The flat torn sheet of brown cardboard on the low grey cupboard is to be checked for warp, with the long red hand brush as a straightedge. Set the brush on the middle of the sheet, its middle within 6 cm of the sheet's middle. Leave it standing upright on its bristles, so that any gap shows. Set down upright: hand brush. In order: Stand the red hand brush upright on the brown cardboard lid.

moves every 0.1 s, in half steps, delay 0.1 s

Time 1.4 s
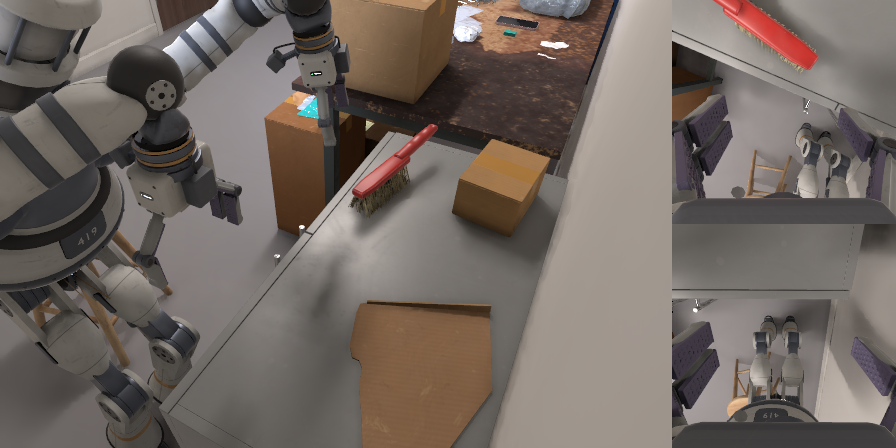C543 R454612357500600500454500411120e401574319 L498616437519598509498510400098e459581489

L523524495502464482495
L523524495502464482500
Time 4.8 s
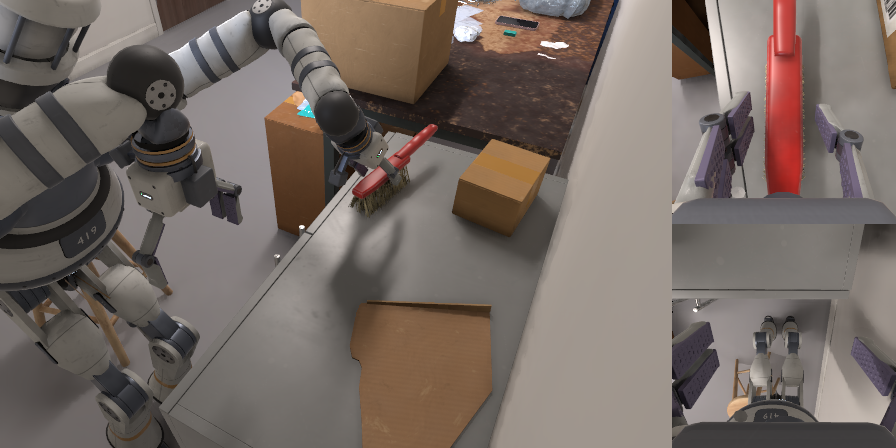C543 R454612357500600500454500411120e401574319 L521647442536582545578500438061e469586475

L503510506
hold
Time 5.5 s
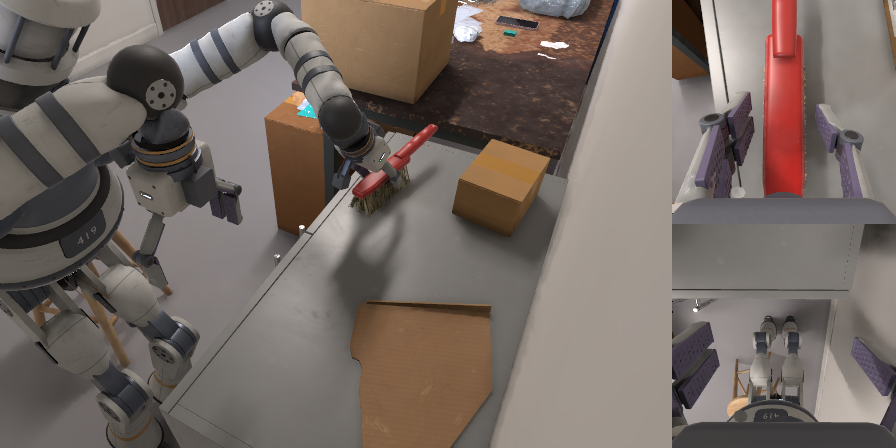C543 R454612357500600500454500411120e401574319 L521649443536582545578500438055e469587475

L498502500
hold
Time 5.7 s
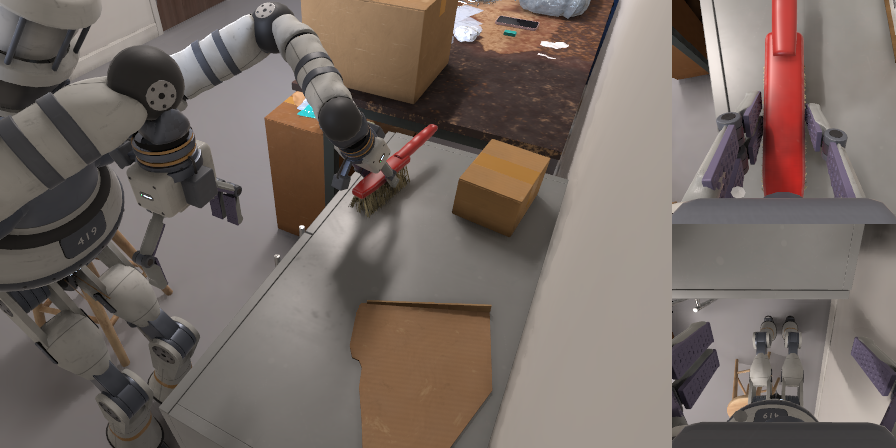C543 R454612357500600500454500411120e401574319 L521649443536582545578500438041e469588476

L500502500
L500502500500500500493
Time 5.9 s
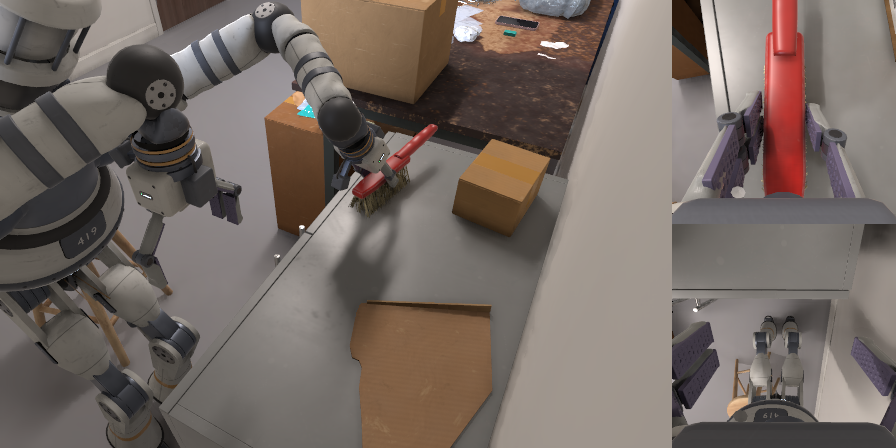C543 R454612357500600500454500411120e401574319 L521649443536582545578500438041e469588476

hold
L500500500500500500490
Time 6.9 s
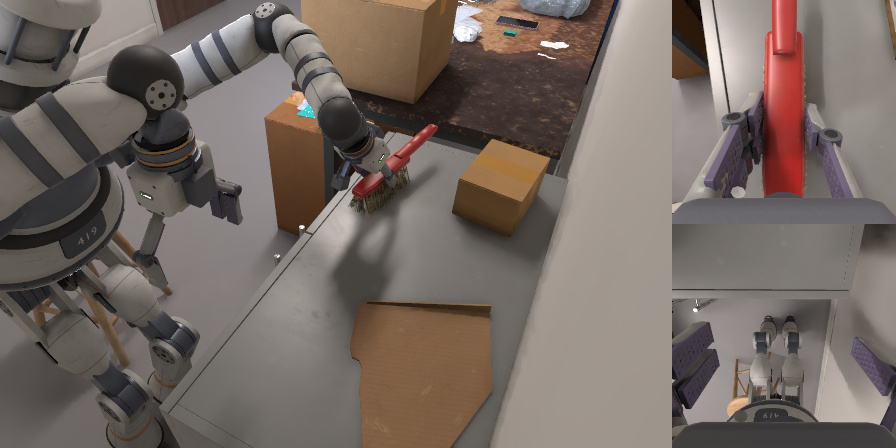C543 R454612357500600500454500411120e401574319 L521649443536582545578500438035e469588476

L498478500
L498472498
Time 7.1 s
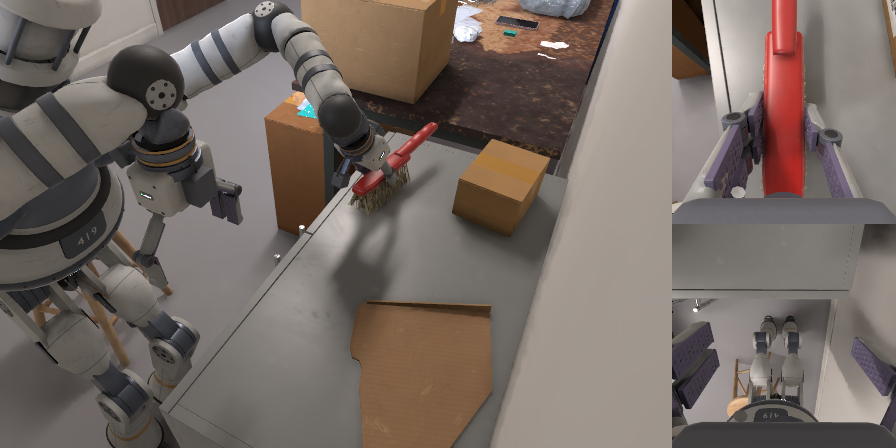C543 R454612357500600500454500411120e401574319 L521647443536582544578500438035e469587476

L497468495500502500500
L493462491
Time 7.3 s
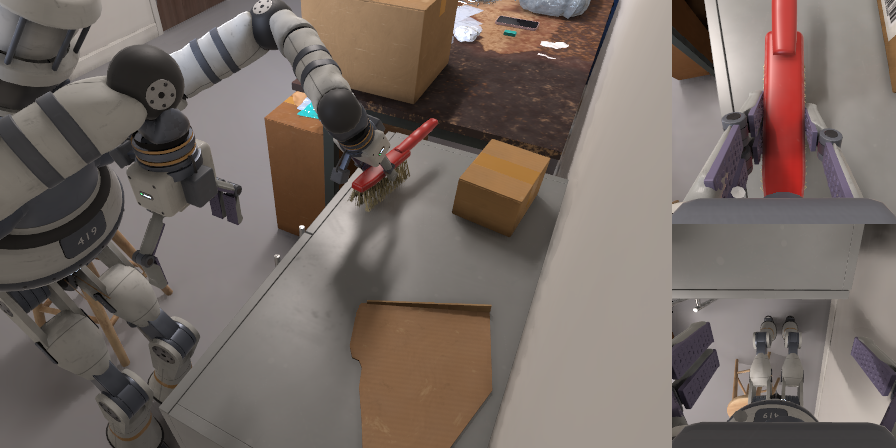C543 R454612357500600500454500411120e401574319 L521644443536582544578500437035e468586476

L491460489500504498500
L490462483502508500500
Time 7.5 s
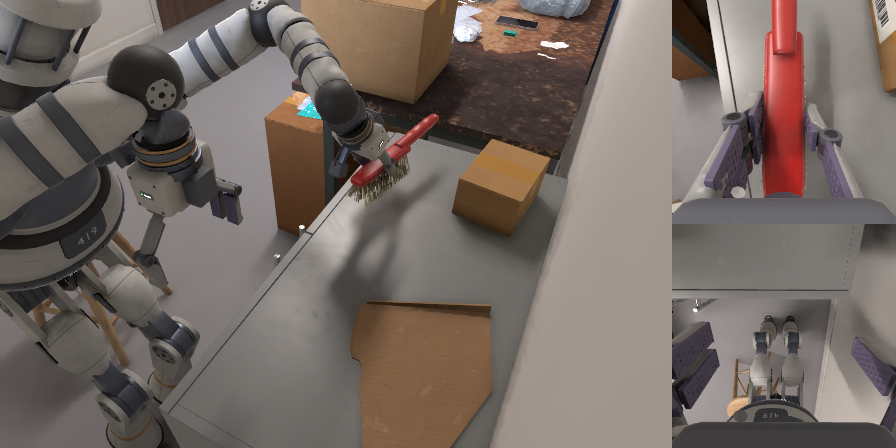C543 R454612357500600500454500411120e401574319 L520640442536582544577500436035e467584476

L489464476502510500500
L486466470502510500500
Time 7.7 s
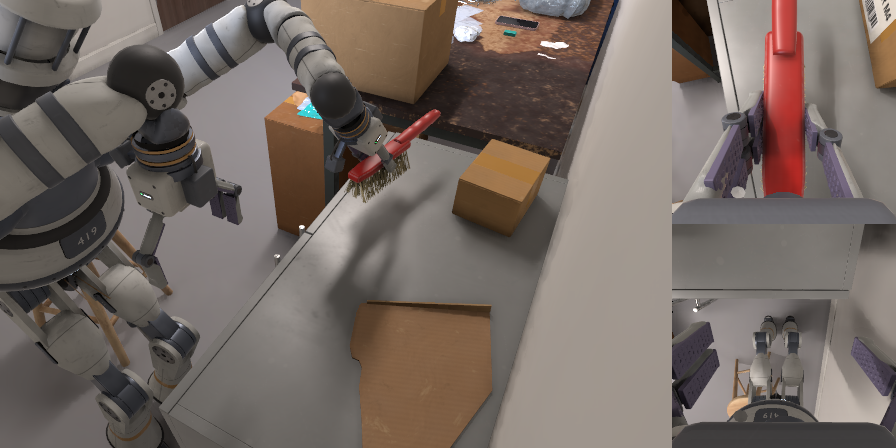C543 R454612357500600500454500411120e401574319 L519636439538582543575500434035e467582475

L485468466500512500500e495486489
L481470461500516500500e497490490
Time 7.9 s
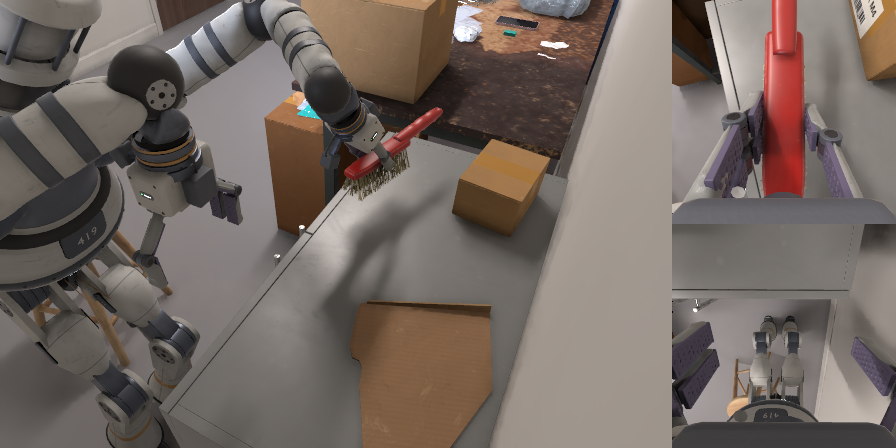C543 R454612357500600500454500411120e401574319 L517633436539582541572500431035e466580473

L480476457500520500500
L478482453500522500500
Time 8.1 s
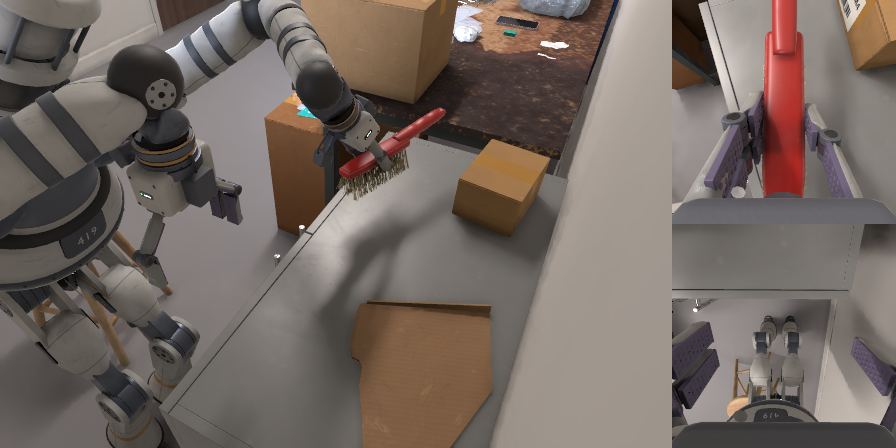C543 R454612357500600500454500411120e401574319 L515630432542582538567500426035e466579472

L481488449500524500500
L479492445500526500500
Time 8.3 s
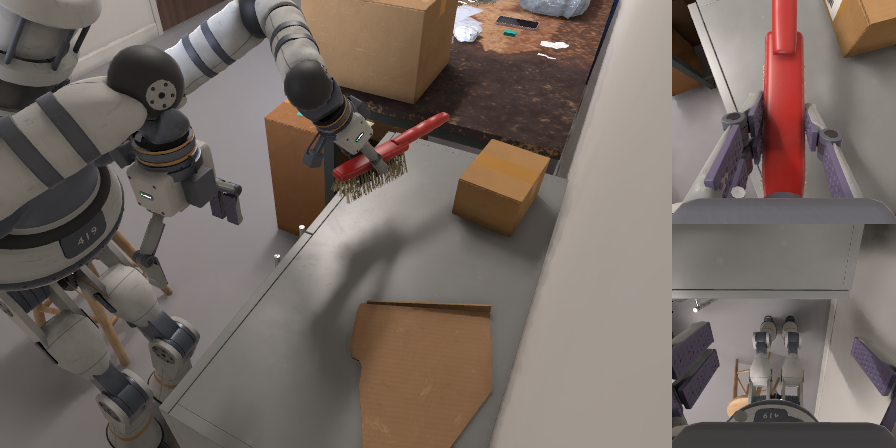C543 R454612357500600500454500411120e401574319 L514629427545582535561500421035e466578470

L479496445500530500500
L482498443500532500500
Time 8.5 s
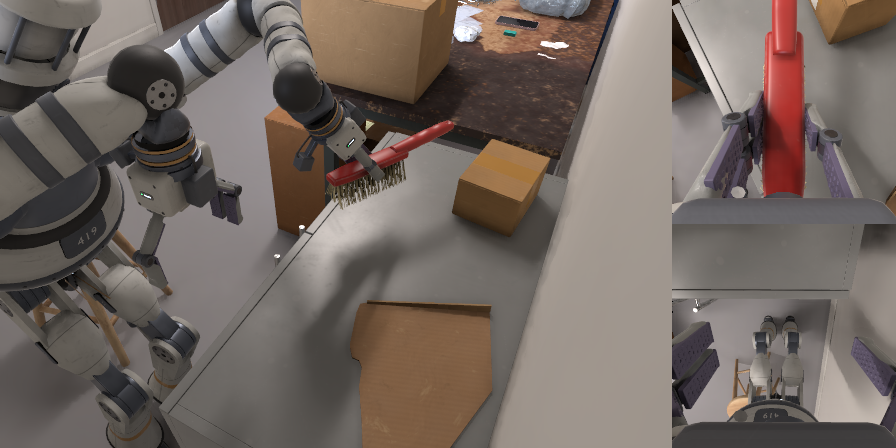C543 R454612357500600500454500411120e401574319 L512629421548582530552500415035e466577468

L483498445500532500500e502500488
L485498445500532500500
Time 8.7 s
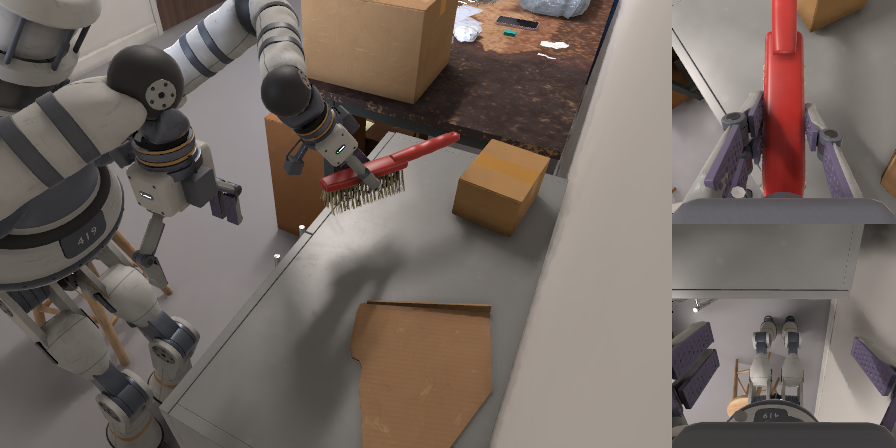C543 R454612357500600500454500411120e401574319 L510629415552582525543501410035e466576467

L485498445498534500500
L487498446498534500500
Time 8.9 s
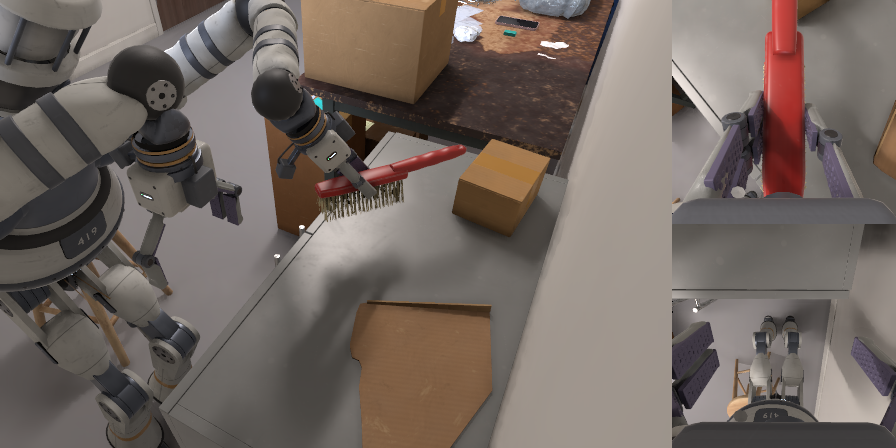C543 R454612357500600500454500411120e401574319 L509629410554582519532500405035e466577465

L489500446500536500500
L491500446500536500500
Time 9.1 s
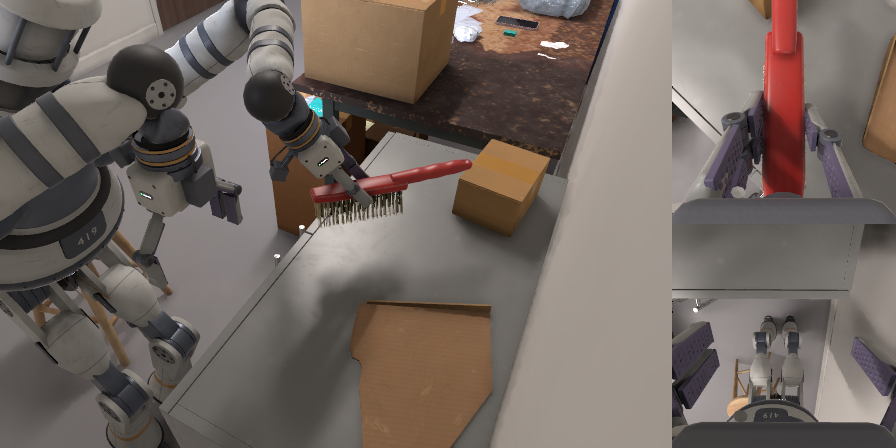C543 R454612357500600500454500411120e401574319 L508629404556582512520500402035e466576464

L495500447500538500500
L497498447498538500500e507510495
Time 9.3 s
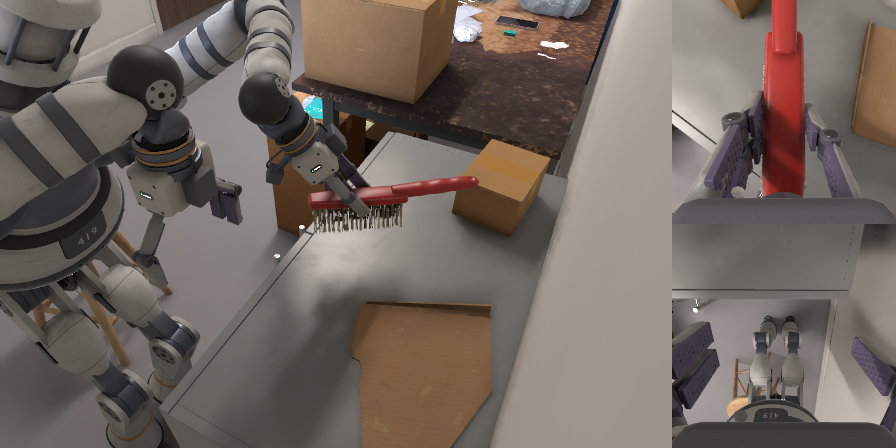C543 R454612357500600500454500411120e401574319 L507629399557582504507501400035e466576463

L499500447498538498500e509512495
L499500447498538498500e509512495
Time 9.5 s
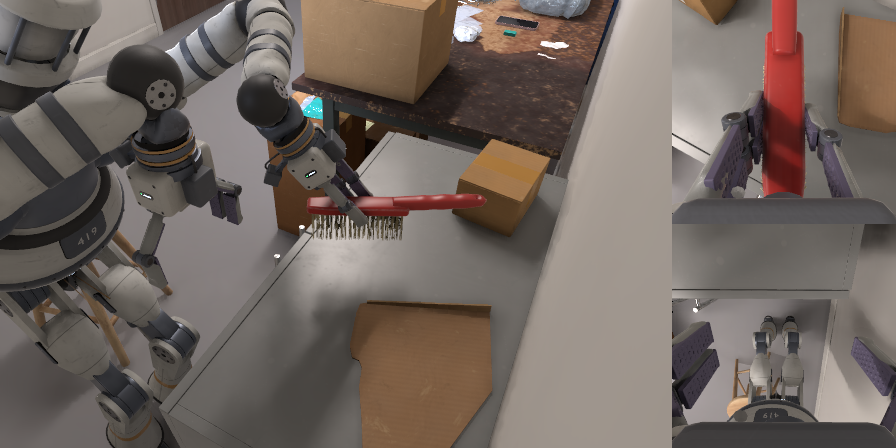C543 R454612357500600500454500411120e401574319 L507629393557582497494500400035e467578462

L501500448500538500500
L505500450500540500500
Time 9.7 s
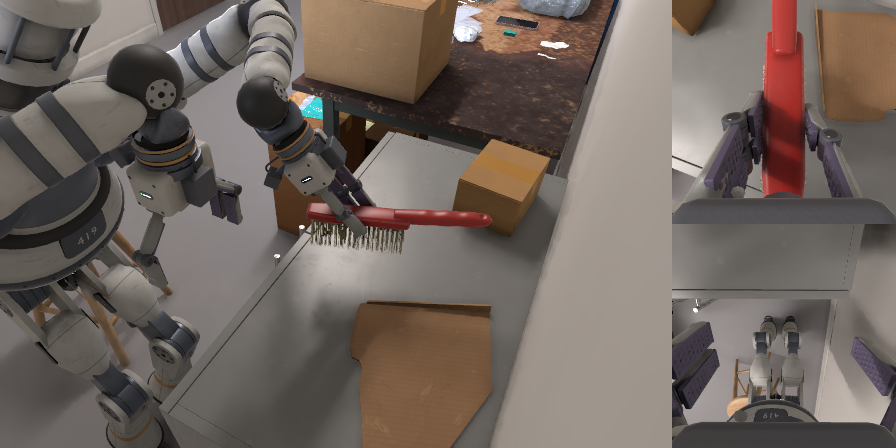C543 R454612357500600500454500411120e401574319 L508629388556582489480500402035e468579461

L507502450498540500500
L509502451498540498500
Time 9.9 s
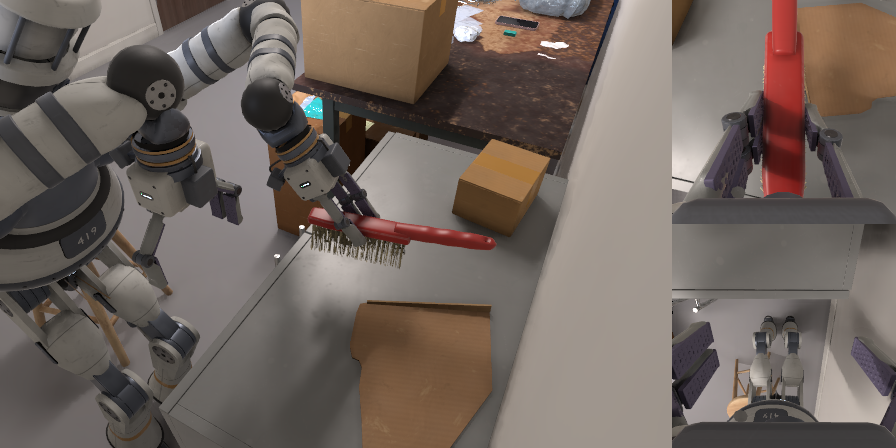C543 R454612357500600500454500411120e401574319 L508629383554582481466500406035e469580461

L507504450498538500500
L509506451498540500500
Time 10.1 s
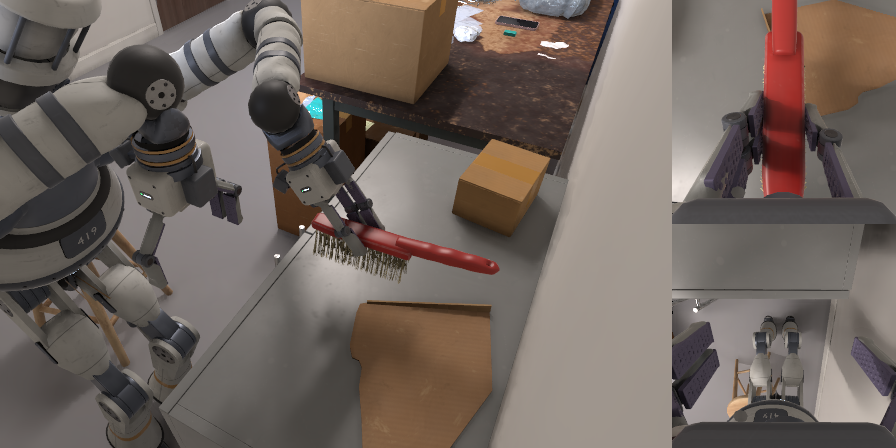C543 R454612357500600500454500411120e401574319 L509630378550582474454500411035e469581460

L511510451498540500500
L515512452498538498500e514530486
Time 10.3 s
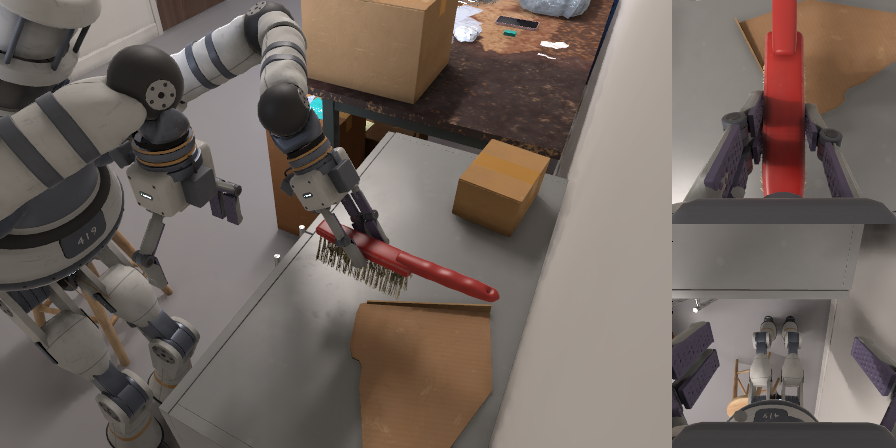C543 R454612357500600500454500411120e401574319 L510631373546582467442500419035e471583458

L515512452498538498500
L517514452498538498500
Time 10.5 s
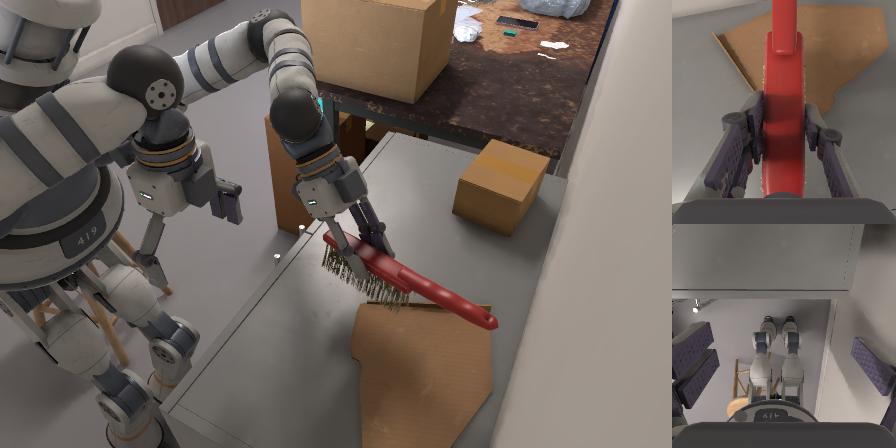C543 R454612357500600500454500411120e401574319 L511632369543582463434500425035e471585457

L519514452498538500500
L520516456498536500500
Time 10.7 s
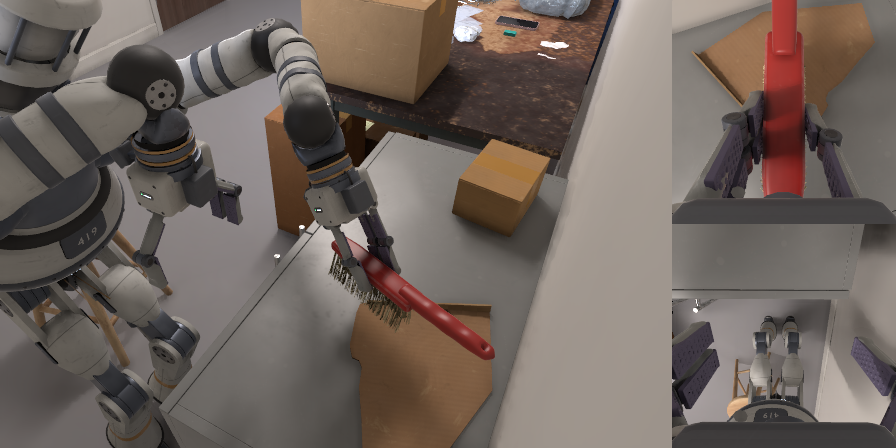C543 R454612357500600500454500411120e401574319 L514634363536582456422500437035e473589453

L520516458498536500500
L521514463498532498500
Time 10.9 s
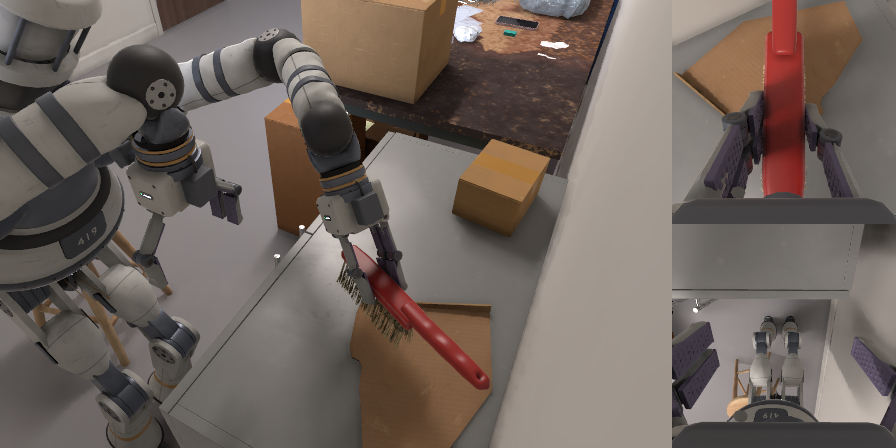C543 R454612357500600500454500411120e401574319 L516636359529582452415500448035e474593450

L523514467498528498500
L522514469498524498500
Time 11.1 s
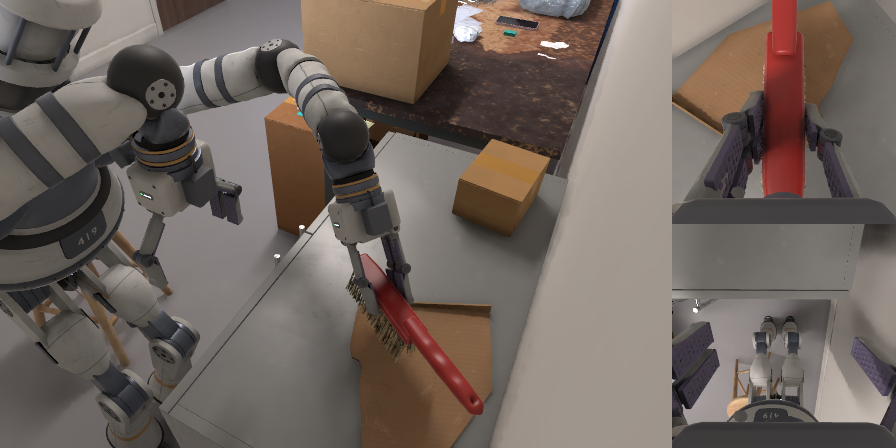C543 R454612357500600500454500411120e401574319 L518637356524582449410500457035e475595446

L520514472500522500500
L515512476500518500500
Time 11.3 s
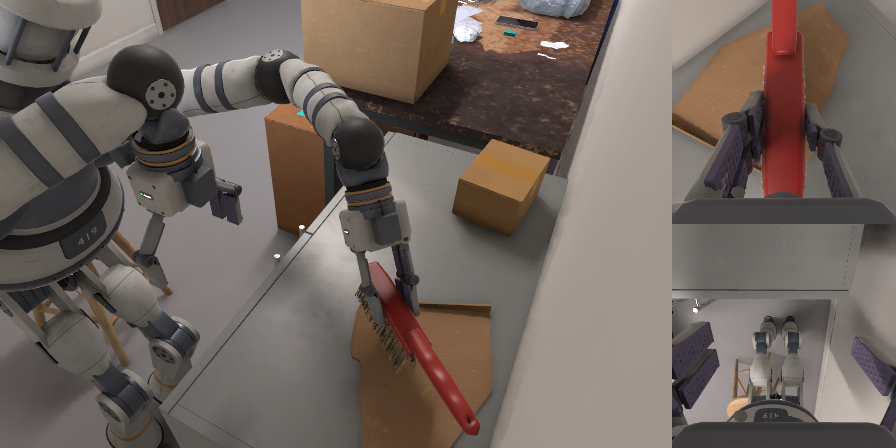C543 R454612357500600500454500411120e401574319 L520639353520582447406500465035e475598442

L513510480498514498500
L512508486498510498500
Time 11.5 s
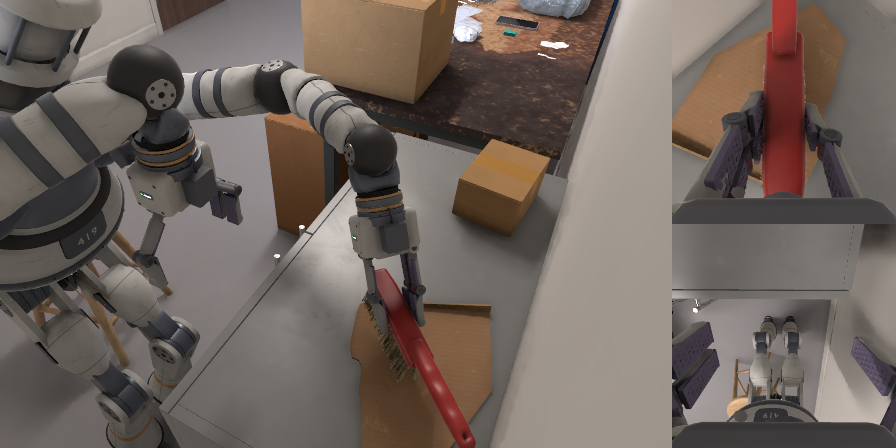C543 R454612357500600500454500411120e401574319 L521640351517582446405500470035e475600438

L510506489498508500500
L507506493500506500500
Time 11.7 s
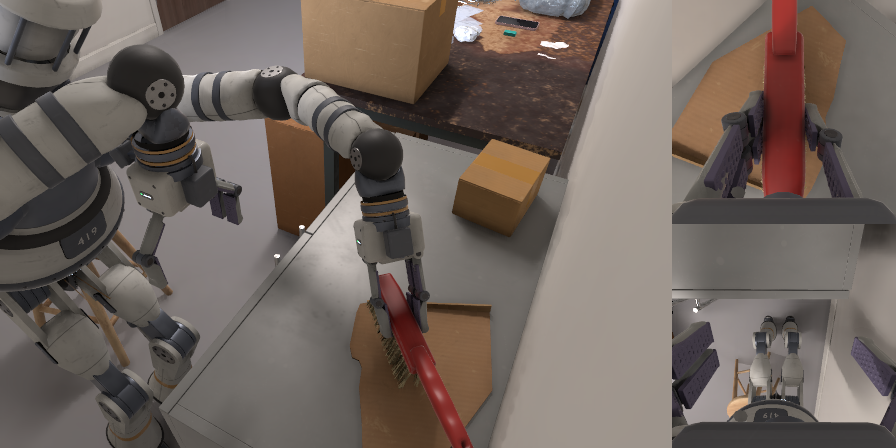C543 R454612357500600500454500411120e401574319 L523641349515582445404500473035e474601435

L503502492500504500500
hold
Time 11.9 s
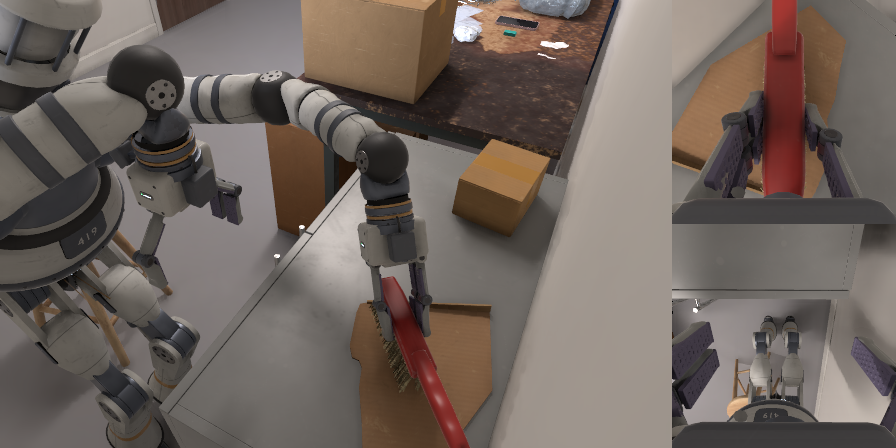C543 R454612357500600500454500411120e401574319 L523642349514582445403500475035e474602434

hold
hold
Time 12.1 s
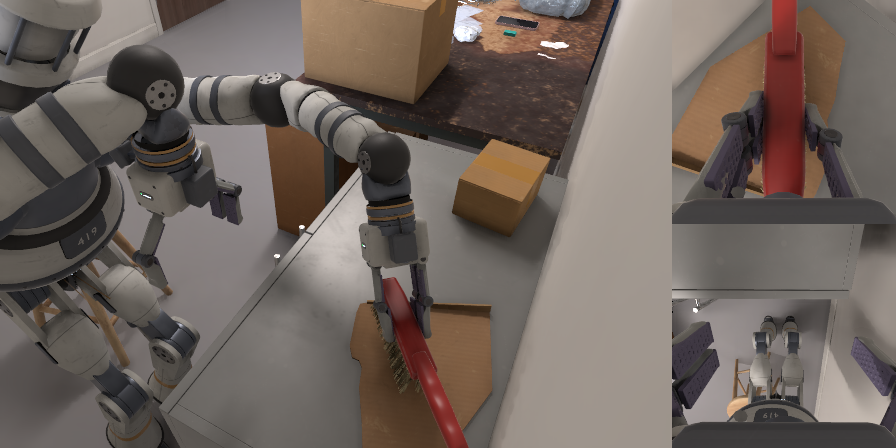C543 R454612357500600500454500411120e401574319 L523642348514582445403500475035e474602433

hold
L500502500
L500504500
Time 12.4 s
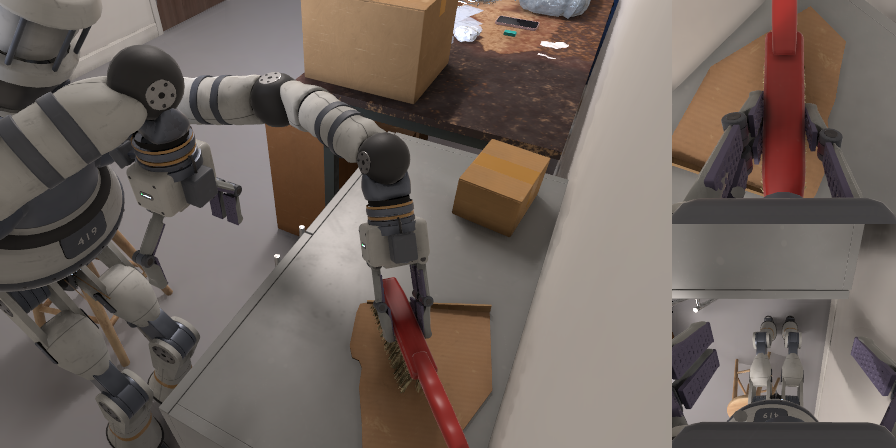C543 R454612357500600500454500411120e401574319 L523642348514582445403500475035e474602433

L500508502
L500510500
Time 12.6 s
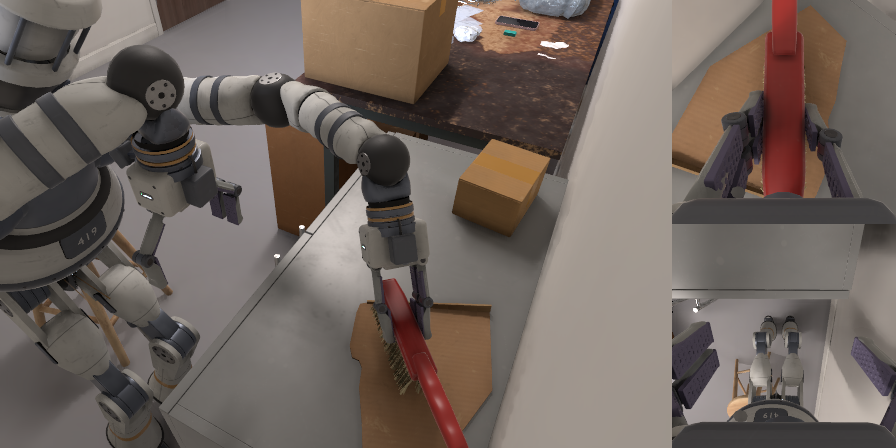C543 R454612357500600500454500411120e401574319 L523642348514582445403500475035e474602433

L498512500
L498512500
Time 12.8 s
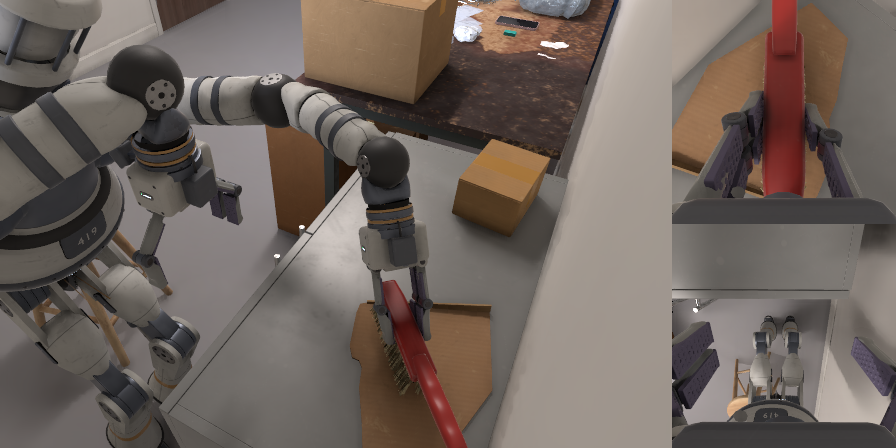C543 R454612357500600500454500411120e401574319 L523644348514582445403500475035e474603434

L500510500498500500500
L500510500
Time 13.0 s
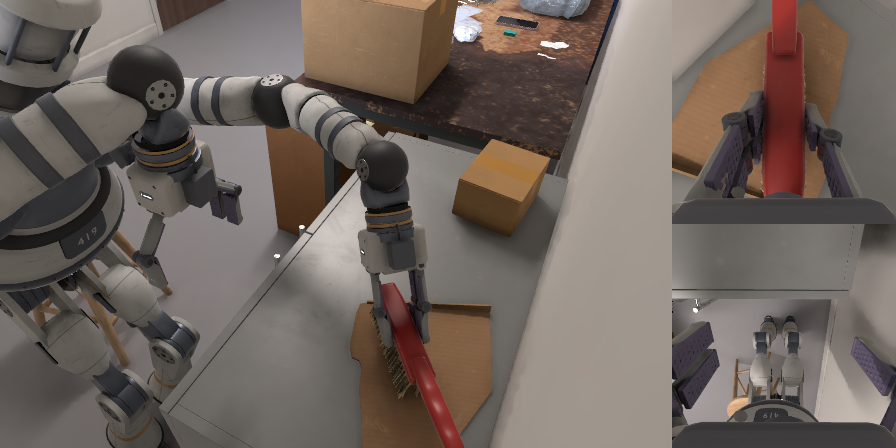C543 R454612357500600500454500411120e401574319 L523645348514582445403500475035e474603434

L500510502
L500508502
